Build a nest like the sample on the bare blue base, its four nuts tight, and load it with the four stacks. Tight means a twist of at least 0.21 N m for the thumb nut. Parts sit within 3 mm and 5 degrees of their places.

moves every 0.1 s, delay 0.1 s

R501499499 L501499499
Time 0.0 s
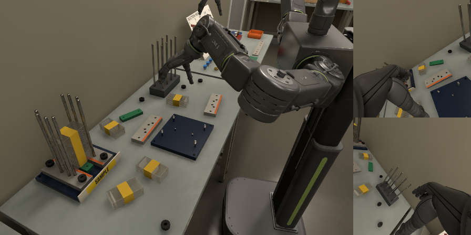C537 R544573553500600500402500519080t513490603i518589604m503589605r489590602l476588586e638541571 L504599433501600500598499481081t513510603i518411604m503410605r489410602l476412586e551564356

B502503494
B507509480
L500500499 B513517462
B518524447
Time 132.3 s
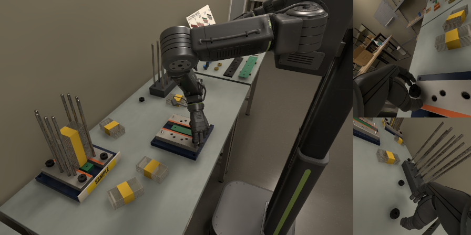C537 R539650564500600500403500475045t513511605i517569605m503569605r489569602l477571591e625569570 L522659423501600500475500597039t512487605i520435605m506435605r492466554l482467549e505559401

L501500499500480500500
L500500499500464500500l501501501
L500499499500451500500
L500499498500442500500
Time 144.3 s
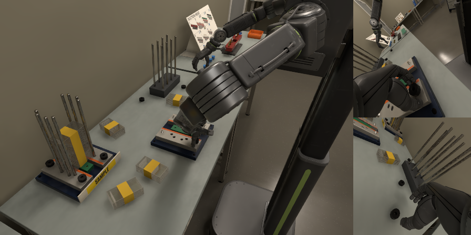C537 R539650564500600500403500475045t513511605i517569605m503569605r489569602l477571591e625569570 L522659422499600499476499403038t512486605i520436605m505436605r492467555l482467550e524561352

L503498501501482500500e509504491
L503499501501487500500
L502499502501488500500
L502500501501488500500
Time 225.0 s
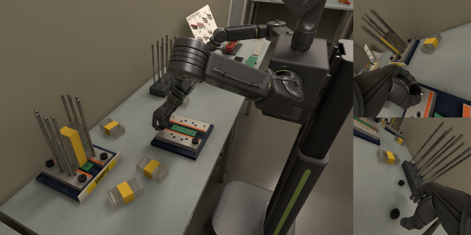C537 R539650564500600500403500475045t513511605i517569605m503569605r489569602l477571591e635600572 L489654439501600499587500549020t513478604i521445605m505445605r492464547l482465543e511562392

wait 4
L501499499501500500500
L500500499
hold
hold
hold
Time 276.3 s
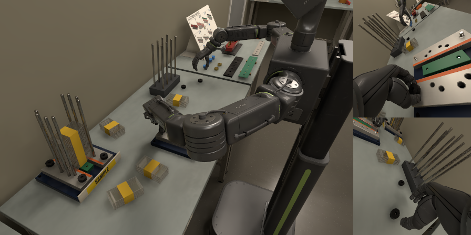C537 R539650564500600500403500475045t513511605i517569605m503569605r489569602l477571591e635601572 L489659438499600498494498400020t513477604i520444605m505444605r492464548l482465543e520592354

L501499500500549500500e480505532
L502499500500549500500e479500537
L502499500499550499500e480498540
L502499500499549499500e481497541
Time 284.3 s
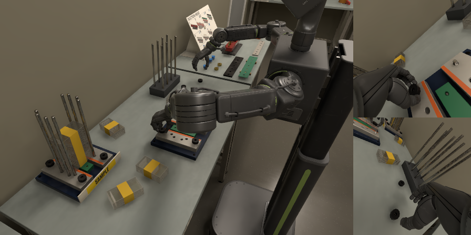C537 R539650563500600500403500475045t513511605i517569605m503569605r489569602l477571591e635600572 L490659439502600498591498458020t512477604i521445605m505444605r491465547l482465543e516582361

L501499499501549500500e515520477
L501499499501548500500e508513489
L501499499501548500500e502508497
L501499500501548501500
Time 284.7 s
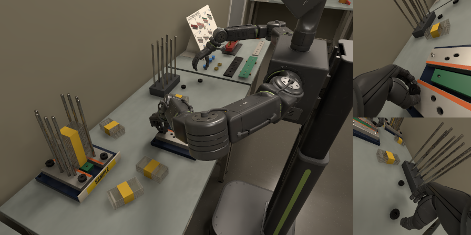C537 R539650563500600500403500475045t513511605i517569605m503569605r489569602l477571591e635600572 L489659438501600498553498415020t512477604i521445605m505444605r491465547l482465543e522589352

L501499500501549500500
L501499500501549500500
L502500500501550500500
L502500500501550500500
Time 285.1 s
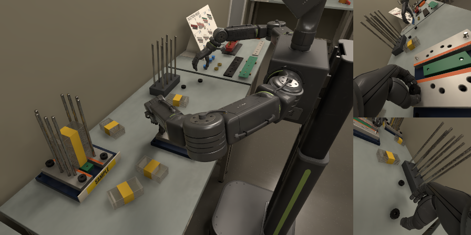C537 R539650564500600500403500475045t513511605i517569605m503569605r489569602l477571591e635600572 L489659438499600498499498400020t513477604i521445605m505444605r491465547l482465543e520591354

L502500500501549500500e481506530
L502500500501549500500e479503535
L501499500500549500500e480499538
L501499500500549500500e481499541
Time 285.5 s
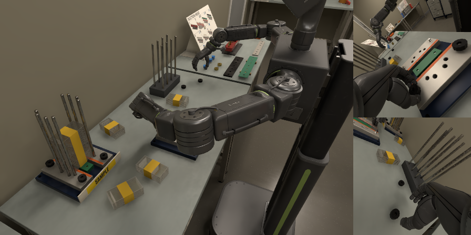C537 R539650563500600500403500475045t513511605i517569605m503569605r489569602l477571591e635600572 L489659438499600500444499417020t513477604i521445605m505445605r491465547l482465543e514594363

Re498501500 L501499500499544500500e484493540
L502500500499536500500e488487535
L502499499499524500500e491487527
hold
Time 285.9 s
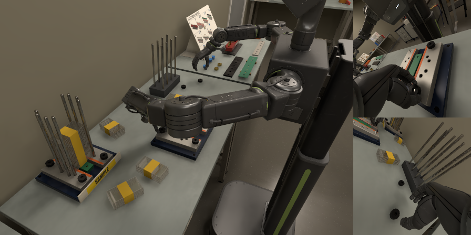C537 R539650564500600500403500475045t513511605i517569605m503569605r489569602l477571591e635600572 L489659439499600501410500457020t514478604i521445605m505445605r491465547l482465543e509592375

L501499499499505501500
hold
hold
Lt501483495i498507498m500506498r500499499
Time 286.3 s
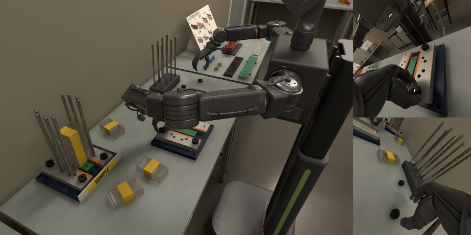C537 R539650563500600500403500475045t513511605i517569605m503569605r489569602l477571591e635600572 L489659439499600501405500468020t514478604i521445605m505445605r491465547l482465543e508590379

L501499499500500500500t500492498i499503499m500503499
Lt500501500i501500500m500500499r500501500
Li500499500m500499500r500501500
Lt500501500i500499500m500498500
Lt500502500i500498500m500498500
Lt500503500i500497500m500497500
Lt499507500i500493500m500492500r500501503l500500502
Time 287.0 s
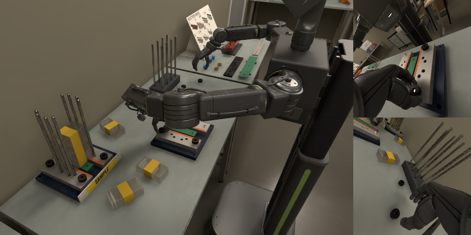C537 R539650564500600500403500475045t513511605i517569605m503569605r489569602l477571591e635600572 L489659439499600500405499468026t514481605i521443605m505443605r491465547l482465543e508590379

Lt499505500m500493500l501502504
Lt499503500i499495500r500501506l500501503
Ll501502503
Ll500501502
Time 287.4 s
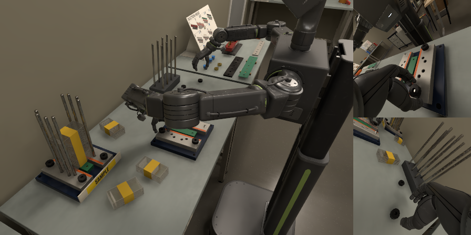C537 R539650564500600500403500475045t513511605i517569605m503569605r489569602l477571591e635600572 L489659439499600500405499468038t513486605i521437605m505436605r491466551l482466546e508590379

Lr500500502l500501502
L501500499r500500502
L501501499l500500502
L501501499500494500500
L501500499500484500500
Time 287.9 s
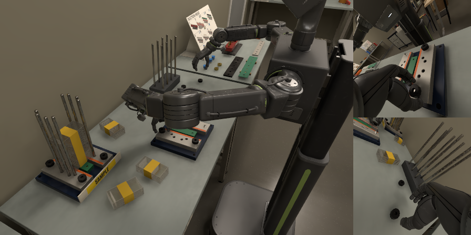C537 R539650564500600500403500475045t513511605i517569605m503569605r489569602l477571591e635600572 L489659439499600500405499468038t513487605i520436605m505435605r491466555l482467549e507590379

L501499499500470500500
L500499499500457500500e512497469
L500499499501448500500e516494463
L501499499501443500500
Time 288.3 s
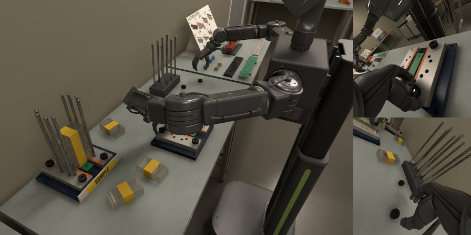C537 R539650564500600500403500475045t513511605i517569605m503569605r489569602l477571591e635600572 L489659439499600499419499442038t513487605i520436605m505435605r491466555l482467550e510590372

L501499499501441500500
L502499499500441501500e522501463
L502499499501442501500e521505468
L502499500501443501500e518507474
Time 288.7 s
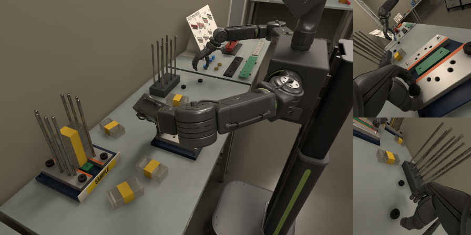C537 R539650563500600500403500475045t513511605i517569605m503569605r489569602l477571591e635600572 L489660438499600498474497403038t513487605i520436605m505435605r491466555l482467550e517588359

L502499500502444500500e514513480
L502499501502443500500
L501499501501442501500
L499498501501441502500
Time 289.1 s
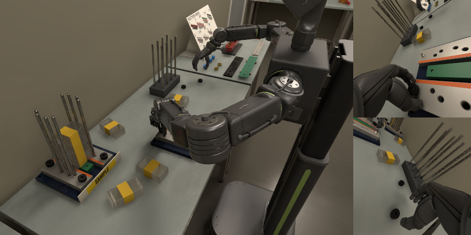C537 R539650563500600500403500475045t513511605i517569605m503569605r489569602l477571591e635600572 L490660438501600497540497408038t513486605i520436605m505435605r491466556l482467550e522591351

L499498501501441502500
L499498501501441502500e479504528
L500499501500442502500e473498539
Re499501500 L501500501500444501500e471481551
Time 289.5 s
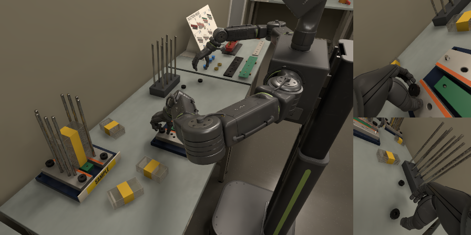C537 R539650563500600500403500475045t513511605i517569605m503569605r489569602l477571591e635600572 L490660438502600499590498456038t513486605i520435605m505435605r491466556l482467550e519594355

L502500501499445500500e471452568
L501500499498444500500e477433581
L499497496497446501500e487435581
L499497495497453501500e496454567
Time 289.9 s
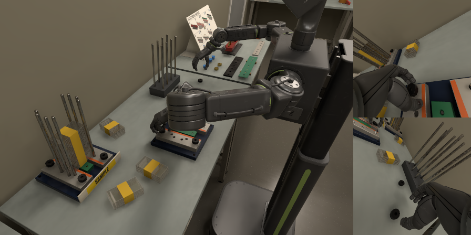C537 R539650564500600500403500475045t513511605i517569605m503569605r489569602l477571591e635600572 L490660440503600502598497520040t512486605i520435605m506432605r491466556l482467550e509582375

L500498495498465501500e500473547
L499498497498480501500
hold
hold
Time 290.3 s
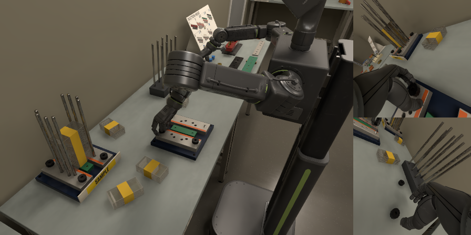C537 R539650564500600500403500475045t513511605i517569605m503569605r489569602l477571591e635600572 L490659439501600501579499561039t512486605i520435605m505435605r491466556l482467550e508570393

L501500499
hold
hold
hold
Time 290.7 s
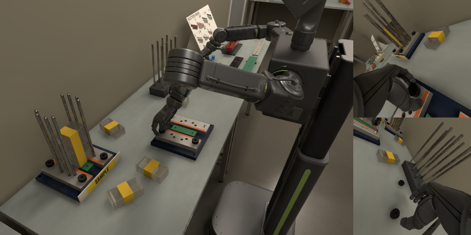C537 R539650564500600500403500475045t513511605i517569605m503569605r489569602l477571591e635600572 L490659439501600500578500563039t512486605i520435605m505435605r491466556l482467550e508570394

Lt500495500i500504500m500504500e501497502
L501499498m500505500
Lt500495500i500504500e501495503
Lt500495500i500504500m500505500
L500500498t500496500i500504500m500505500
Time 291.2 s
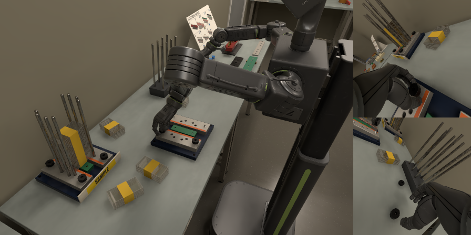C537 R539650564500600500403500475045t513511605i517569605m503569605r489569602l477571591e635601572 L490659439501600500578500562029t512482605i520440605m505440605r491466556l482467550e509569395

Lt500496500i500504500m500505500
Lt500495500i500504500m500502500
Lt501494499i500502500m500502500
Lt502481494i499508498m500508497r500500498l500500498
Lt503469487i498514495m499514493l501500498
Lt504466484i498516494m499516492r500500497
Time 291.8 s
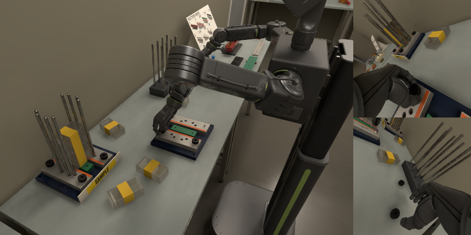C537 R539650564500600500403500475045t513511605i517569605m503569605r489569602l477571591e635600572 L490659439501600499578500562022t513478605i520443605m505444605r491466555l482467550e509568395

Lt504466484i498518494m499517493l501500498
Lr500500498
Lr500500498l500500498
Lr500500498l500500498
hold
Lt503466484r500500498l500500498
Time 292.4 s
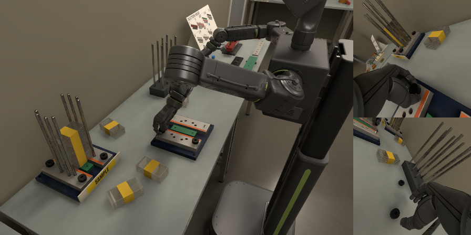C537 R539650564500600500403500475045t513511605i517569605m503569605r489569602l477571591e635600572 L490659439501600499578500563019t513477605i521445605m504446605r492467551l482467546e509568395

L500499499501503500500
L500499499501508500500
L500499499500515500500r500499498l500499499
L500500499500520500500
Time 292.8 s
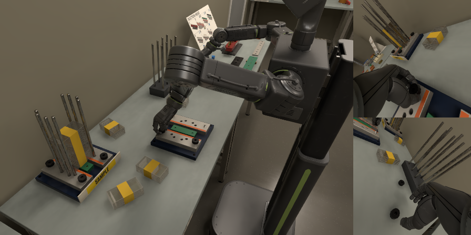C537 R539650564500600500403500475045t513511605i517569605m503569605r489569602l477571591e635600572 L490659439501600500581499558019t512477605i521445605m504446605r492467549l482467544e509568394

L500500498500521500500
L500500498500520500500e504496488
L500500498500515500500
L500499499500509500500
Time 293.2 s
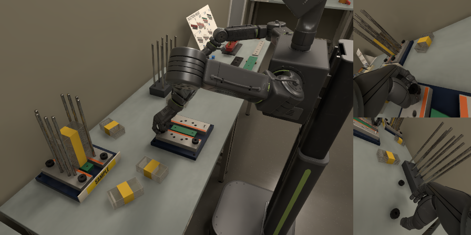C537 R539650564500600500403500475045t513511605i517569605m503569605r489569602l477571591e635600572 L490659439501600499593500537019t512477605i521445605m504446605r492466548l482466543e510567390

hold
hold
hold
L500500499500506500500
L500500499500512500500e500505487
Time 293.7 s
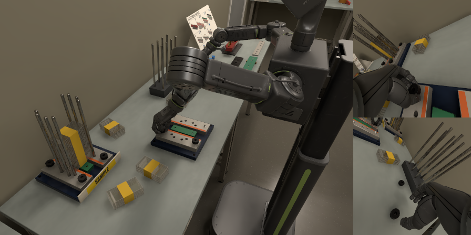C537 R539650564500600500403500475045t513511605i517569605m503569605r489569602l477571591e635601572 L490659439501600499595499532019t512477605i521445605m504446605r492466548l482466543e510566389

L500500499500518500500e501510477
L500500499500521500500e501514472
L500500499501521500500t505466483i496517493r500499499l500499499e502516470
L500500499501518500500e503516472
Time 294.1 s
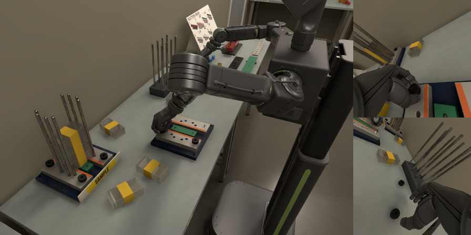C537 R539650564500600500403500475045t513511605i517569605m503569605r489569602l477571591e635601572 L490659439501600499599499515019t512477605i521445605m504446605r492466548l482466543e511569382

L500500499501512500500e503512481
L500500499500506500500e502507490
hold
hold
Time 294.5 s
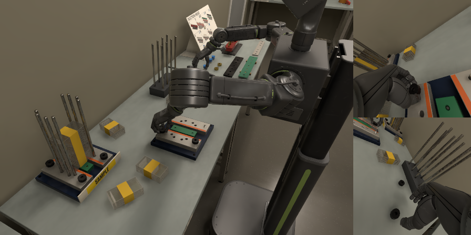C537 R539650564500600500403500475045t513511605i517569605m503569605r489569602l477571591e635601572 L490659439501600499600499498019t513477604i520445605m504446605r492465547l482465542e512573375

hold
L500499499500506500500e501505492
L500499499500512500500e503511483
L500499499500518500500e506515475
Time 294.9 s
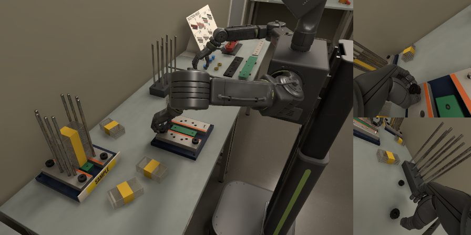C537 R539650564500600500403500475045t513511605i517569605m503569605r489569602l477571591e635601572 L489659439501600499600499494019t513477604i520445605m504446605r492465547l482465542e512574374

L500499499501520500500e508516473
L501499499501520500500e509516474
L501499499501518500500e509515478
L501499499500512500500e506510485
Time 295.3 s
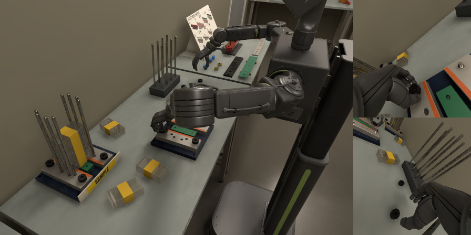C537 R539650564500600500403500475045t513511605i517569605m503569605r489569602l477571591e635600572 L489659438501600499596499472019t513477604i520445605m504446605r492465547l482465542e514579366

hold
L500499499500502500500
Lt503467484i497518493r500499500
hold
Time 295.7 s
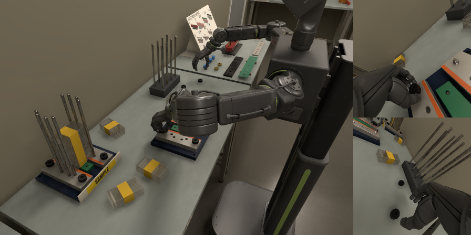C537 R539650564500600500403500475045t513511605i517569605m503569605r489569602l477571591e635600572 L489659438501600499593499464019t513477604i520444605m504446605r492465547l482465542e516582362

hold
L500499499500506500500e503504494
L500499499500512500500e506509488
Re498498500 L500499499500518500500e508512484
L500499499500521500500t501466484e509512484
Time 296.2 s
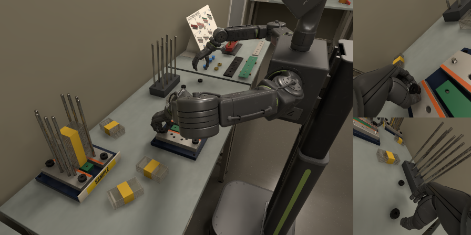C537 R539650564500600500403500475045t513511605i517569605m503569605r489569602l477571591e635601572 L489659438500600499591499459019t514477604i519444605m504446605r492464547l482465542e517583360

L500499499501521500500e509511485
L500499500501519500500t501467484i498519493m501515493e508510487
L500499499501512500500e505507492
hold
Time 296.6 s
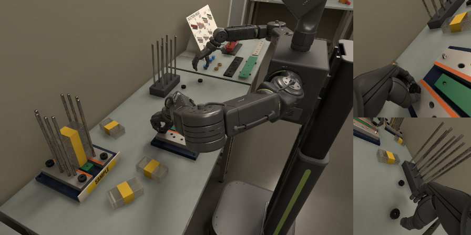C537 R539650564500600500403500475045t513511605i517569605m503569605r489569602l477571591e635600572 L489659438500600499579499438015t514475604i518446605m504448604r492464547l482465542e520587355

L501499499500502500500t501467484i499518493m499514494
hold
hold
hold
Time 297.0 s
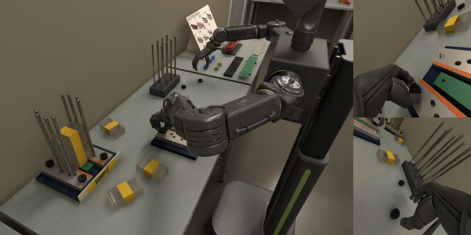C537 R539650564500600500403500475045t513511605i517569605m503569605r489569602l477571591e635600572 L489659438500600499575499434016t513475604i518446605m506447605r492464547l482465542e520588354

hold
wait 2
Lt500467484i499518493m499515493
hold
hold
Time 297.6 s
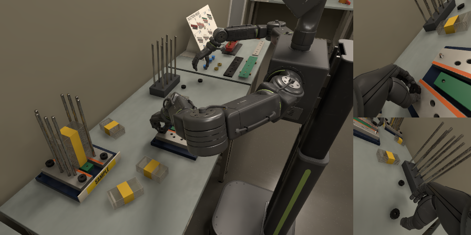C537 R539650564500600500403500475045t513511605i517569605m503569605r489569602l477571591e635600572 L489659438500600499575499434016t512475604i519446605m505447605r492464547l482465542e520588354

hold
L500499499
hold
L500499499500503500500
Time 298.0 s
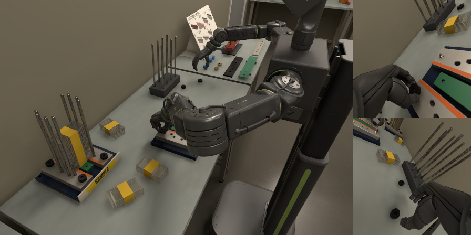C537 R539650564500600500403500475045t513511605i517569605m503569605r489569602l477571591e635600572 L489659438500600499575499434015t511475604i519446605m505447605r492464547l482465542e520588354

L500499499500509500500e503504495
L500499499500515500500e504507494
L500500498500519500500e505508493
L500499499500521500500e504505494
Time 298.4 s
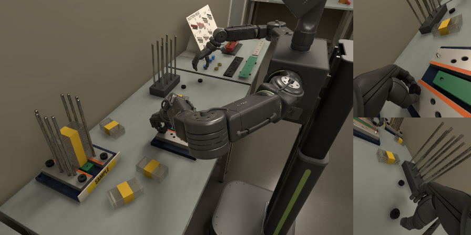C537 R539650564500600500403500475045t513511605i517569605m503569605r489569602l477571591e635600572 L489659438500600499567499426015t510475604i519447605m505447605r492464547l482465542e521589353

L500499499500520500500e502501497
L500499499501516500500t504467485m499516492e501499499
hold
hold
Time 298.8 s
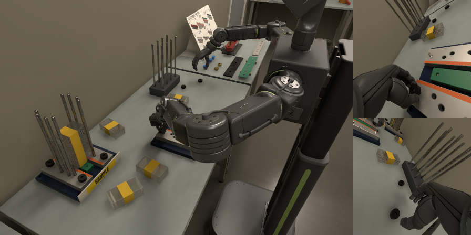C537 R539650564500600500403500475045t513511605i517569605m503569605r489569602l477571591e635600572 L489659438500600499550499413015t511475604i519446605m505447605r492464547l482465542e522590351

hold
hold
L500499499500506500500
L500500499500512500500
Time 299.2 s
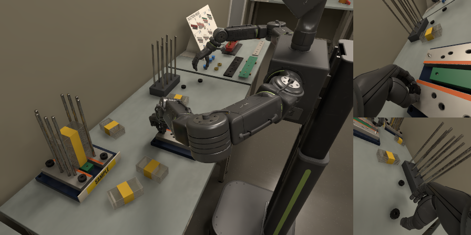C537 R539650564500600500403500475045t513511605i517569605m503569605r489569602l477571591e635600572 L489659438500600499548499412015t511475604i519446605m504447605r492464547l482465542e522590351

L500500499499518500500
L500500499500521500500e498503502
L500499500500521500500e497505503
L501499500501519500500
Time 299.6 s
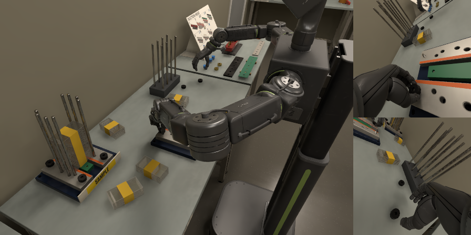C537 R539650564500600500403500475045t513511605i517569605m503569605r489569602l477571591e635600572 L489659438500600499529499404015t512475604i519446605m504448605r492464547l482465542e522589352

L501499500501513500500
hold
hold
hold
